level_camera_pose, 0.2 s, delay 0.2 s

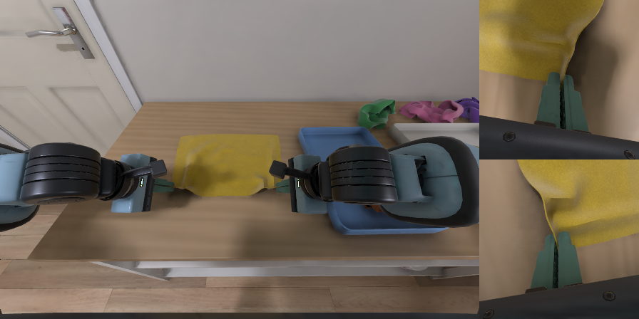R 109 359 220, -27 85 44, 1 -46 89, 2. L -186 358 221, 25 86 44, 0 46 -89, 2. Base. Head 0 49. Camera 1142, 0 75 66, 100 0 0
R527590305473585544501454589002 L454589305525586544500546411002 B500500500 E500500

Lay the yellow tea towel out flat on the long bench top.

R527590304473586544501455589002 L454590304525586544499545411004
